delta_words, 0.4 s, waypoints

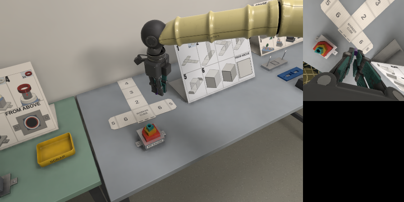R -1 493 626, 2 100 9, 59 -9 80, 9. Camera 656, -4 66 75, 100 6 0

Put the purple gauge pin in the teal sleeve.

R left 23 down 12 near 107 tipnear 4 ccw 28 tipleft 2 close 9
